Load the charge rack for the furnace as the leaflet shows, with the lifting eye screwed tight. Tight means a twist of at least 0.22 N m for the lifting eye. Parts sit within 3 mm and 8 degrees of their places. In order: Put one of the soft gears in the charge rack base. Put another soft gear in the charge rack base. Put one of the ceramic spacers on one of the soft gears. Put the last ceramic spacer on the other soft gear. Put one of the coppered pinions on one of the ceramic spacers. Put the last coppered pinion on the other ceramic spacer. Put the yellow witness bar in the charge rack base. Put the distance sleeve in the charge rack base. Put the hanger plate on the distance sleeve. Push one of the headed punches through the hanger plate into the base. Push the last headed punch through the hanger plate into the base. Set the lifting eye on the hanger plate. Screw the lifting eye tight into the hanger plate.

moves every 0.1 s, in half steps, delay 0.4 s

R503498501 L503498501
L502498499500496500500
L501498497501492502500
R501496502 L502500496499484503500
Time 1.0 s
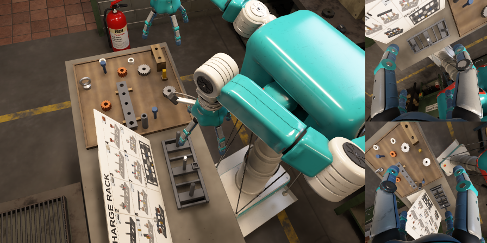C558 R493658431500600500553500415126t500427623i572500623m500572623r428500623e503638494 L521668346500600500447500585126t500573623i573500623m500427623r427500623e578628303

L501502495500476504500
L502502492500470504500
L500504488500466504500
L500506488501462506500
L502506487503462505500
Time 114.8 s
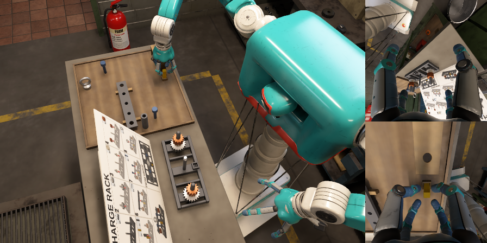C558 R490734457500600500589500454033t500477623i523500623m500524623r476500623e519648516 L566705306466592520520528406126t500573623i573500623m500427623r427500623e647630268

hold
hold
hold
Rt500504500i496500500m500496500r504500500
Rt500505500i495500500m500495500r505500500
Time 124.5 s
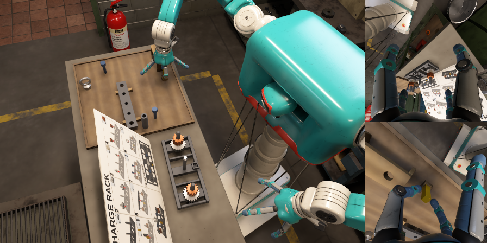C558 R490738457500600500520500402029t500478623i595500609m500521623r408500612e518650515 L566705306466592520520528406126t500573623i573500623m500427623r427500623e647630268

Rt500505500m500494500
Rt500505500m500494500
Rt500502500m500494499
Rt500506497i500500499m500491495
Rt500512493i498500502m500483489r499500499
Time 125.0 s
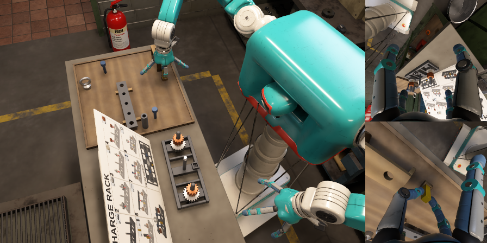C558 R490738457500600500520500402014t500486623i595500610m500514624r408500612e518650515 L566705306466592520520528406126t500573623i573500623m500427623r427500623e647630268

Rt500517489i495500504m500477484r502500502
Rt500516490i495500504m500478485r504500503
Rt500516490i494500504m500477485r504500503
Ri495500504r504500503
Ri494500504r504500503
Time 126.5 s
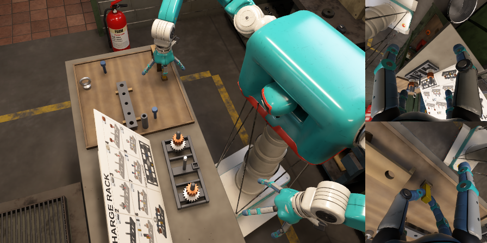C558 R490736457500600500520500402008t500489623i580500620m500510623r416500618e518650515 L566705306466592520520528406126t500573623i573500623m500427623r427500623e647630268

R502484499i498500501
R501488502
R503492501
hold
hold
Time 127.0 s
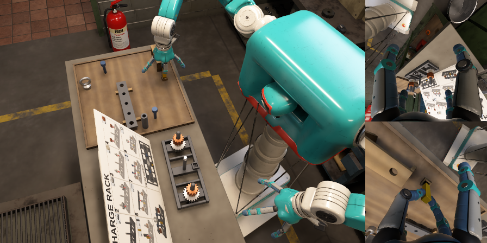C558 R490732457500600500520500402008t500489623i581500620m500510623r416500618e519648516 L566705306466592520520528406126t500573623i573500623m500427623r427500623e647630268

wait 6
Re498492497
hold
hold
R501498502
hold
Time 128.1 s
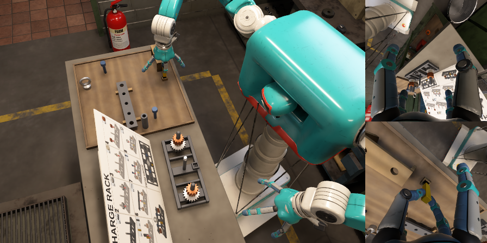C558 R490732457500600500520500402008t500489623i578500621m500510623r416500618e519647516 L566705306466592520520528406126t500573623i573500623m500427623r427500623e647630268

Re501492495
hold
R500486500
R503476501
R503460501
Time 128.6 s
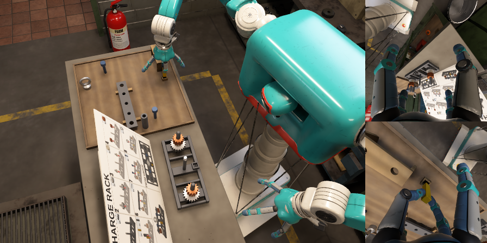C558 R490732457500600500520500402008t500489623i578500621m500510623r416500618e519647516 L567705306466592520520528406126t500573623i573500623m500427623r427500623e647630268

R502446499
R506436487
R512434470
R519446452
R527466438502498499500e462488466
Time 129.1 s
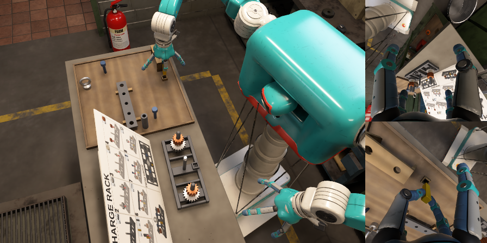C558 R490728457500600500520500402008t500489623i578500621m500510623r416500618e521645516 L566704306466592520520528406126t500573623i573500623m500427623r427500623e647630268

R532482431
R534490427
R537496428e450482441
R533498430
R526498446e467474443
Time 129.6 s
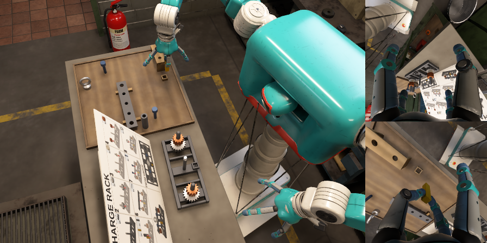C558 R494714446500600500520500402008t500489623i578500621m500510623r416500618e516642511 L566705306466592520520528406126t500573623i573500623m500427623r427500623e647630268

R518498464497498499500e483468459
R516498472498496497500e494452457
R518498476e505424441
R511494482501502502500e518410436
R507492484499502503500e521424444
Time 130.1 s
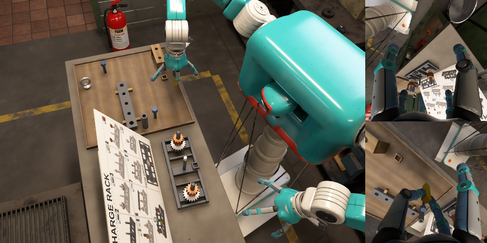C558 R502714428500600501521501402008t500489623i578500621m500510623r416500618e505636496 L566705306466592520520528406126t500573623i573500623m500427623r427500623e647630268

R510494481e517440442
R520494463e520430407
R530492441e527426378
R535492429e532440375
R535494429e533460386
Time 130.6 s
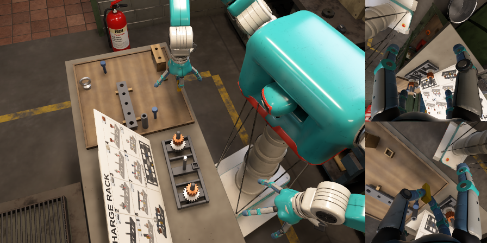C558 R506714423500600500521500402008t500489623i578500621m500510623r416500618e508617480 L567705306466592520520528406126t500573623i573500623m500427623r427500623e647630268

R534494432e533474402
R536492431500498500500
R535490429e528490424
R533492430
R528492428
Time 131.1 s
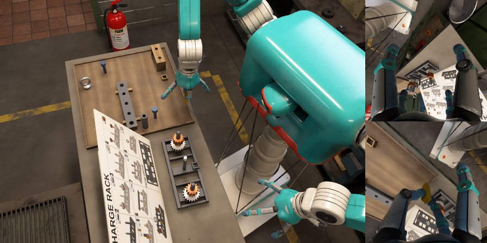C558 R513713406500600500521500402008t500489623i578500621m500510623r416500618e517603449 L566705306466592520520528406126t500573623i573500623m500427623r427500623e647630268

R523494429e515510443
R515498426
R510500425500498500500e512518440
R503502422
R497502419498498501500
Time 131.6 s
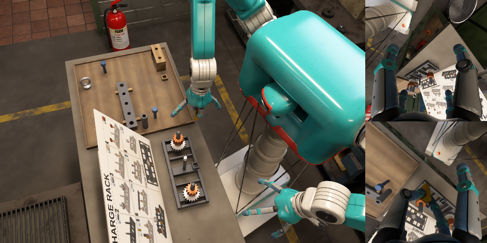C558 R521712387500600500522500402008t500489623i578500621m500510623r416500618e522602431 L567705306466592520520528406126t500573623i573500623m500427623r427500623e647630268

R491500420
R487500426
R489516442499498498500
R493534460
R498542480
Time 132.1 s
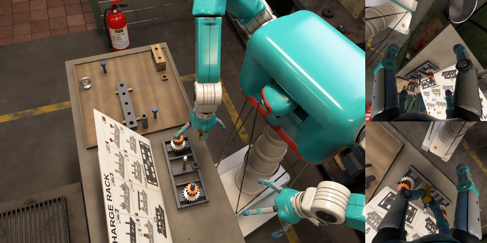C558 R522713366500600500524500403008t500489623i578500621m500510623r416500618e524609416 L566705306466592520520528406126t500573623i573500623m500427623r427500623e647630268

R500540493
R502534499
R503528501
R501518502
R500512500
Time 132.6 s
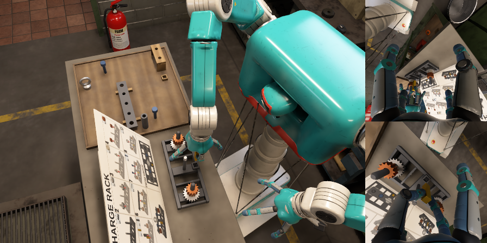C558 R520721354501600500524500403008t500489623i578500621m500510623r416500618e522619407 L566705306466592520520528406126t500573623i573500623m500427623r427500623e647630268

R501506502
R501502502
hold
hold
hold
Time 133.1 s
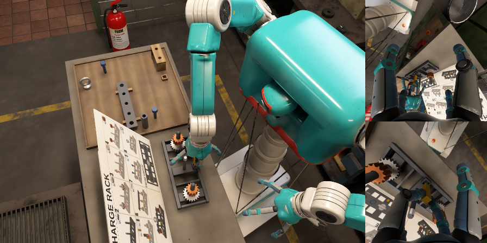C558 R520728354501600500524500403008t500489623i578500621m500510623r416500618e522622404 L566705306466592520520528406126t500573623i573500623m500427623r427500623e647630268

hold
R501496502
R501498502
R501502502
R501504502
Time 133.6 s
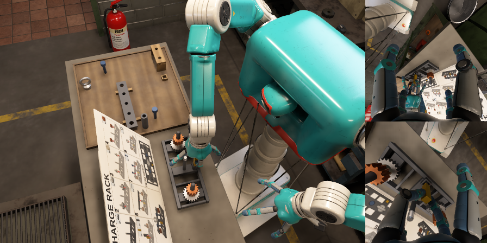C558 R520728354501600500524500403008t500489623i578500621m500510623r416500618e522622404 L566705306466592520520528406126t500573623i573500623m500427623r427500623e647630268

R503504501
R503504501
R501506502
R501506502
R501506502
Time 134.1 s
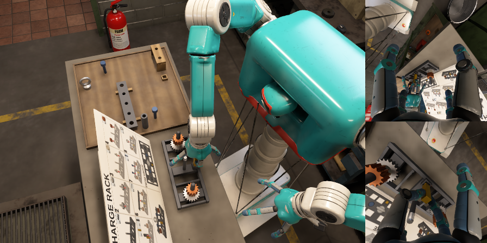C558 R520729354501600500524500403008t500489623i578500621m500510623r416500618e521623404 L566705306466592520520528406126t500573623i573500623m500427623r427500623e647630268

R501504502
R501504502
R501504502
R501504502
R501502502
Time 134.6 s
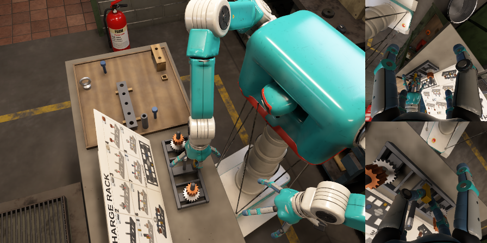C558 R520732354501600500524500403008t500489623i578500621m500510623r416500618e521625403 L566705306466592520520528406126t500573623i573500623m500427623r427500623e647630268

hold
R501498502
hold
hold
Rt500508496m500488494
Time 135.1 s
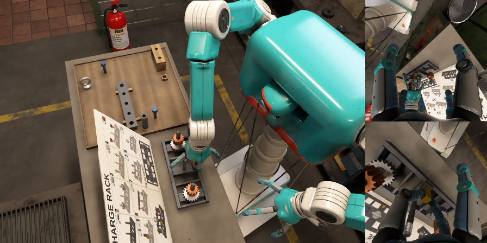C558 R520734354501600500524500403008t500489623i578500621m500510623r416500618e521625402 L566705306466592520520528406126t500573623i573500623m500427623r427500623e647630268

Rt500499500m500499500
Rt500498500m500501500
Rt500497500m500503500
Rt500497499m500503499
Rt500493500i505500497m500509499r498500499
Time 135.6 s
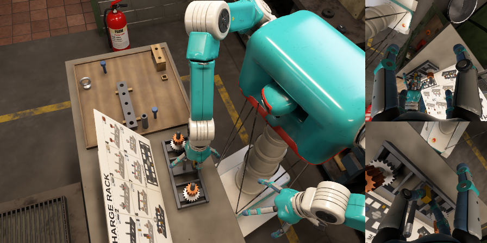C558 R520734354501600500524500403008t500489623i578500621m500511623r416500618e521625402 L566705306466592520520528406126t500573623i573500623m500427623r427500623e647630268

Rt500490500i510500494m500512499r493500495
Ri511500493m500510500r493500494
Ri510500493r489500491
Ri509500493r493500494
Ri507500494r494500495
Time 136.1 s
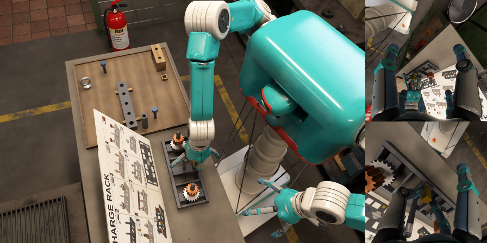C558 R520734354501600500524500403018t500484623i579500621m500515623r415500618e521626402 L566705306466592520520528406126t500573623i573500623m500427623r427500623e647630268

hold
Rr497500497
hold
Ri501500499r498500498
Rr497500497
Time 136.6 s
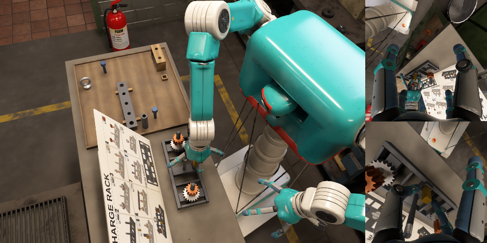C558 R520734354501600500524500403036t500476623i594500611m500525623r407500611e521626402 L566705306466592520520528406126t500573623i573500623m500427623r427500623e647630268

hold
R500492500
R500482500
R500470500t500499500m500501500
R500458500501500502500
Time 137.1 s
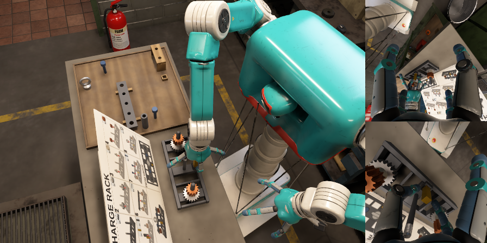C558 R520734354501600500524500403036t500476623i596500608m500525623r406500611e521626402 L566705306466592520520528406126t500573623i573500623m500427623r427500623e647630268

R503448501t500495500m500505500
R504438502
R499438510500492500500t500492500m500508500
R492444518500480500500
R488452523500476500500t500493500m500507500
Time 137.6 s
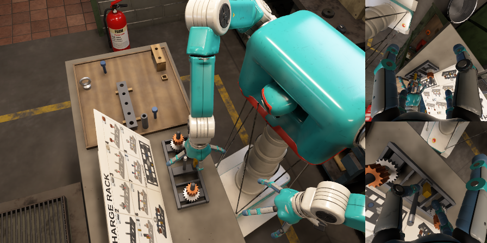C558 R520728354500600500524500403037t500475623i596500608m500525623r406500611e522621405 L566705306466592520520528406126t500573623i573500623m500427623r427500623e647630268

R489464525500476500500t500495500m500506500
R491476521500482500500t500493500m500507500
R495484515500486500500t500494500m500506500
R498490508
hold
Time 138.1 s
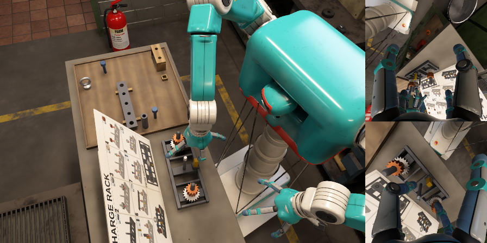C558 R518715357500600500535500406054t500466623i596500608m500534623r406500611e521614412 L566705306466592520520528406126t500573623i573500623m500427623r427500623e647630268

hold
hold
Rm500501500r498500498
Rt500495502i497500503m500505502r501500501
Rt500485503i490500508m500515502r508500506
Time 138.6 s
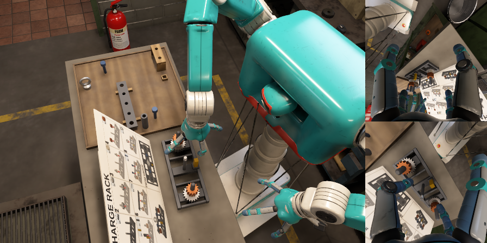C558 R517711360500600500545500411069t500458623i596500608m500541623r406500611e520612417 L566705306466592520520528406126t500573623i573500623m500427623r427500623e647630268

Rt500479502i482500512m500524501r516500510
Rt500477499i480500513m500526499r519500511
Ri485500508m500518498r514500507
Rt500490497
hold
Rt500497499
